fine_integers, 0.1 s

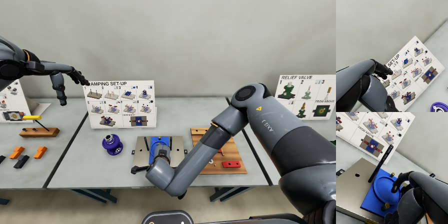R 382 20 60, 9 5 -99, 98 -20 8, 28, tips 17 16 108, 27 77 109, 6 44 75, -13 40 66. L 521 318 379, 0 0 -100, -98 22 0, 96, tips 17 13 122, 29 -106 123, 6 -107 125, -18 -107 121. Base. Head -4 47. Camera 129 -5 662, 68 -4 -73, -6 -100 0
38217,1983,5977,24083,19779,1549,2810,1743,1597,10762,2677,7722,10872,560,4394,7485,-1310,4013,6645,52091,31782,37853,-19620,24528,27,9600,1691,1273,12193,2907,-10605,12346,560,-10701,12457,-1799,-10698,12102,0,0,0,-639,8191

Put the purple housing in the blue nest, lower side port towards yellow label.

38229,1993,7965,24082,19778,1546,2812,1740,1576,10759,2656,7731,10866,560,4425,7405,-1314,4013,6656,52107,31797,39936,-19620,24530,39,9600,1684,1264,12196,2906,-10599,12349,560,-10691,12459,-1799,-10702,12099,3,0,3,-652,8193
